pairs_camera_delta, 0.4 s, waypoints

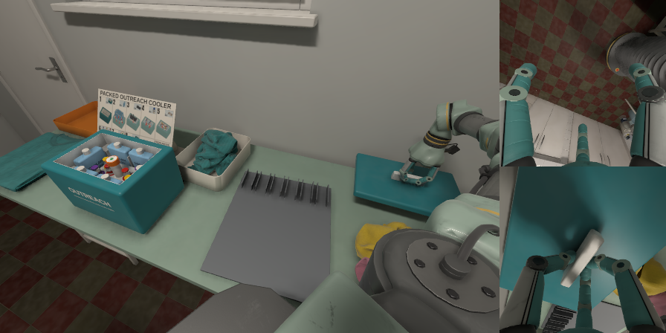R 550 42 737, 0 75 66, -37 61 -70, 10, tips 0 -19 146, 5 9 142, -5 8 141. L -606 184 74, 0 75 66, 79 -41 46, 142, tips 0 82 147, 71 -41 147, -71 -41 147. Base. Head -38 41. Camera 639, 0 -75 -66

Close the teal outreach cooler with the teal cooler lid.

R: position x=+0 y=-72 z=-63 rotation rx=+0.2 ry=-0.2 rz=-0.4 grip=+14 thumb thumb_x=+0 thumb_y=+35 thumb_z=-24 index index_x=-19 index_y=-25 index_z=-22 middle middle_x=+20 middle_y=-25 middle_z=-22 | L: position x=-1 y=+1 z=+0 rotation rx=+0.1 ry=+0.1 rz=-0.1 | base forward=+0 left=+0 turn_left=+0.0 | head pan=+0.2 tilt=+0.0
